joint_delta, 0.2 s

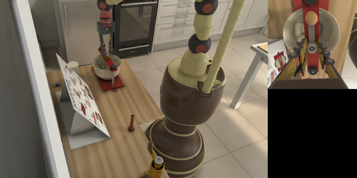R joints -1 7 28 92 6 57 57, 563 30 194, -6 8 -99, -86 -50 1, 25. Torso joints 148. Base. Camera 344 1164 912, 3 -75 -66, -99 -10 7

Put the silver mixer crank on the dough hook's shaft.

R501501503502500493499475 B500500500
